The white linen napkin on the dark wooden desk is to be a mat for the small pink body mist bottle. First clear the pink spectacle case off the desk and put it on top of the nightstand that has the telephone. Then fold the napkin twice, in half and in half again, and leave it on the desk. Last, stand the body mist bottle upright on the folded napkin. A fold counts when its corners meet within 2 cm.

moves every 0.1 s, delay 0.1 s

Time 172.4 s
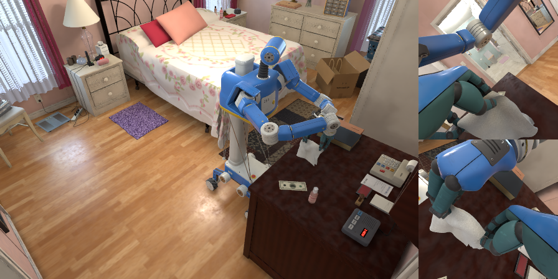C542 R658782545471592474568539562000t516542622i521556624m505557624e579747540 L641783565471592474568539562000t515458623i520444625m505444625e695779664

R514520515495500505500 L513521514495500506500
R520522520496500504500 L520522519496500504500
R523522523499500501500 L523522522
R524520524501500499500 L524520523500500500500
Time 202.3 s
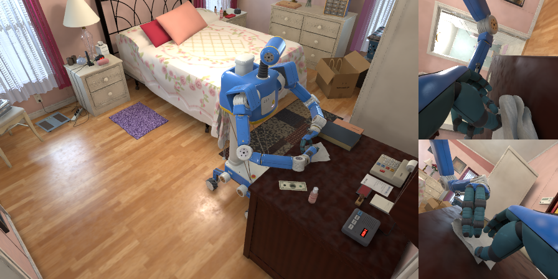C542 R660817570541575552563435544036t516521625i521571625m504572625e550801558 L653816576498580440581537546060t518496623i521420626m504420625e688799694

R484473487499509505500t499502500 L503486502509498501500t498489502
R478480485498514507500 L503491502512498502500
R475487485499516508500 L503494501513498502500t499494501
R474489485499516509500e461479491 L503494501513498502500t499497500
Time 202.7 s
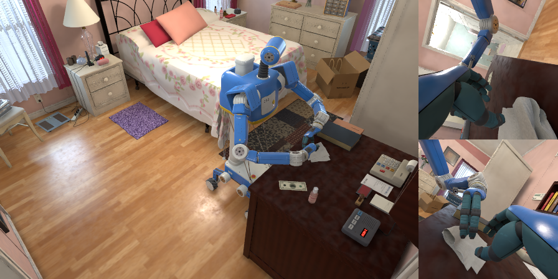C542 R654807564541578546572441537035t515522625i521571625m504572625e541796553 L655811577498586449579533552055t516490624i521420626m504420625e692794690

R474489486499517509500e461474491 L504494501512498502500
R474489488498517509500 L504495501512498502500
R478490493498516509500 L504496501512499502500
R485492497498516509500 L505497501513499502500
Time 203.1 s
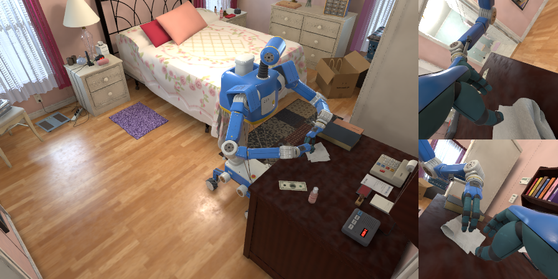C542 R645804559541584536584450521034t515522625i521571625m504572625e525786550 L656809578497593463577526558052t515487625i521420626m504420625e695789685

R491495500499517509500 L505497500513498502500
R494496501499517509500 L505497498513498502500
R495495502499517510500 L506498497512499502500
R495495502499516510500 L507499496510501501500
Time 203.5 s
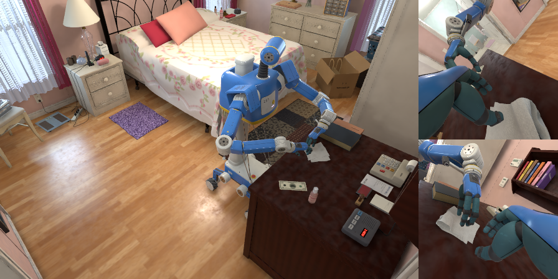C542 R639802556536590524593463498034t515522625i521571625m504572625e517774547 L658809578494598483575515565052t515487625i521420626m504420625e697784678

R494495502498517509500 L509500492508504499500
R494496501498517509500 L511502486505508497500
R495495501498517509500 L513504481503511496500
R495495501499517509500 L513505478502512497500
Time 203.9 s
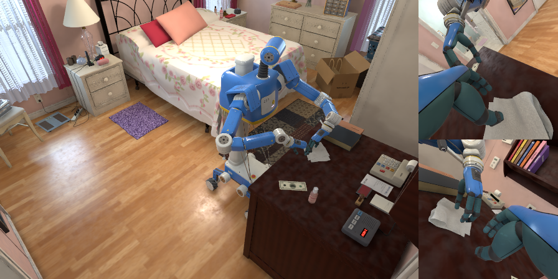C542 R636801556528595514594476477034t515522625i521571625m504572625e517771546 L662809575495600495578507562052t515487625i521420626m504420625e696779669

R495496502499517510500 L512505478502511497500
R495496502498517510500 L510504482501509497500
R495495503498517509500 L507502486501507497500
R494495503498517509500 L505501491501505498500
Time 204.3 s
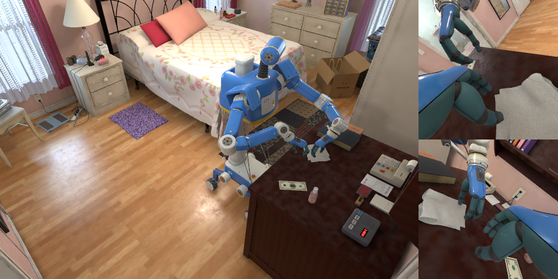C542 R633799556517598507588488455034t515522625i521571625m504572625e524772544 L667812566498600499587502549052t515487625i521420626m504420625e693775656

R494495503498516509500 L503500496500503499500
R495495502498516509500 L502500499
R496496502498513508500
R497497502499509506500
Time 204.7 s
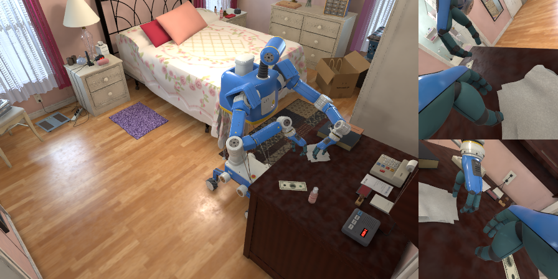C542 R631798556506600501576496435034t515522625i521571625m504572625e534773541 L668813563500600500590500544052t515487625i521420626m504420625e691773652

R498497502499506504500
hold
hold
R500499501
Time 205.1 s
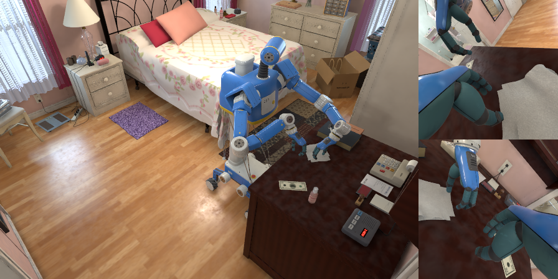C542 R630797556500600500570500428034t515522625i521571625m504572625e539772540 L668813563500600500590500545052t515487625i521420626m504420625e691773652

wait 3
L500498502
hold
L500498502
hold
hold
L500502501500503500500
L501505501500507500500
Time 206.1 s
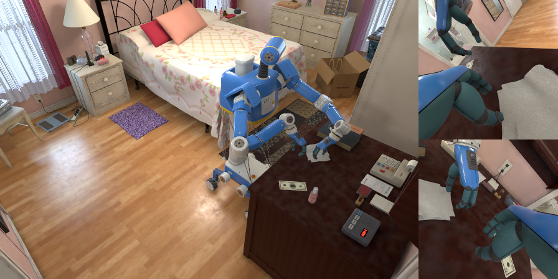C542 R630797556500600500570500428034t515522625i521571625m504572625e539772540 L669813563500600500590500544052t515487625i521420626m504420625e691773652

L502510501500511500500
L502512500500513500500
L502512500500511500500
L501511501500507499500
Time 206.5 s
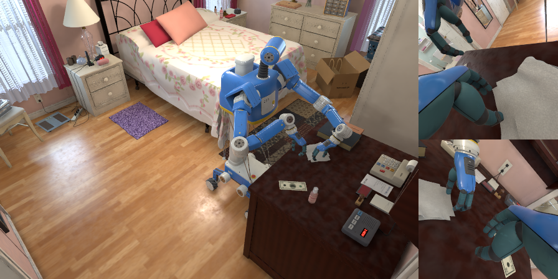C542 R630797556500600500570500428034t515522625i521571625m504572625e539772540 L669817563499600500595501530052t515487625i521420626m504420625e689773649

L500512502
L500512502
L500507501
L500502501
